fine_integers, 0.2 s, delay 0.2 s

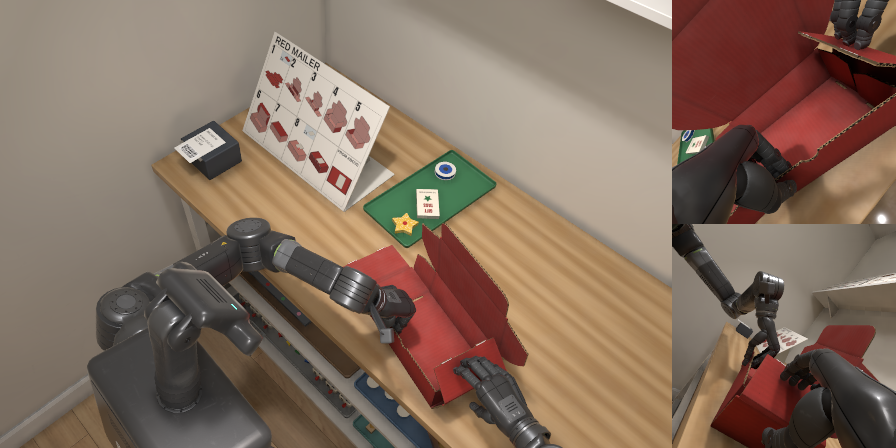R 496 -245 900, 14 65 -74, 16 73 67, 63, tips 15 8 124, 21 86 125, 4 87 125, -12 87 122, -27 88 109. L 495 -44 856, -7 1 -100, -97 25 7, 0, tips 15 -36 124, 22 -49 125, 4 -50 125, -13 -48 122, -27 -49 109. Base. Camera -24 -469 2045, 41 48 -78, 75 -66 -1
49608,-24541,90003,3164,28480,10911,6336,1478,795,12428,2096,8590,12545,383,8672,12508,-1211,8744,12176,-2748,8831,10950,49533,-4357,85581,18967,-24430,-799,0,1474,-3648,12411,2175,-4911,12524,418,-4957,12478,-1261,-4822,12152,-2718,-4896,10934,0,0,0

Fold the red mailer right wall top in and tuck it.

50206,-21444,88903,3046,28565,10761,6414,1488,695,12421,2093,8620,12545,385,8649,12514,-1215,8723,12175,-2745,8826,10951,49541,-4373,85372,18998,-24399,-807,58,1559,-5964,11498,2043,-4098,12251,468,-4640,12301,-1092,-4136,11784,-2710,-4892,10934,1,11,-3
